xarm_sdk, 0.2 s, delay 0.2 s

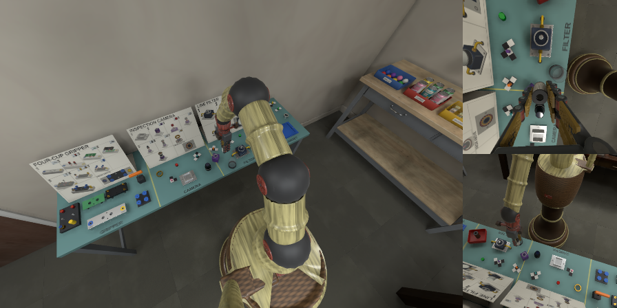R 647 -9 156, 1 1 -100, -97 -24 -1, 30. Camera 46 168 1062, 50 -19 -84, -35 -94 0
arm.set_servo_cartesian([646.7, -9.2, 156.1, -179.5, 0.3, -75.9])
arm.set_gripper_position(191)

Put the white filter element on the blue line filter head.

arm.set_servo_cartesian([662.9, -109.1, 154.4, -179.5, -0.1, -75.9])
arm.set_gripper_position(130)
